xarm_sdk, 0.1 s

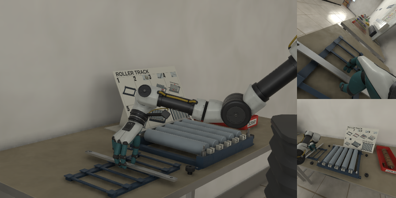R 581 -224 27, 0 0 -100, 52 85 0, 39, tips 15 20 124, 24 74 126, 6 74 125, -10 40 66, -21 39 59. Base. Camera 378 1199 532, 10 -98 -19, -99 -11 5
arm.set_servo_cartesian([580.8, -224.4, 27.1, -179.9, -0.1, 148.7])
arm.set_gripper_position(341)
arm.move_thumb(15.0, 20.1, 124.2)
arm.move_index(23.7, 73.5, 125.5)
arm.move_middle(6.5, 73.7, 125.0)
arm.move_ring(-10.0, 39.9, 65.7)
arm.move_little(-21.1, 38.7, 59.1)
base.move(0.0, 0.0, 0.0)

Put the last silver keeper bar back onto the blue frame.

arm.set_servo_cartesian([580.7, -224.8, 26.9, -179.8, -0.1, 148.7])
arm.set_gripper_position(289)
arm.move_thumb(15.0, 25.1, 124.2)
arm.move_index(23.7, 68.5, 125.5)
arm.move_middle(6.5, 69.7, 125.0)
arm.move_ring(-10.0, 40.0, 65.9)
arm.move_little(-20.9, 38.8, 58.7)
base.move(0.0, -0.1, 0.0)
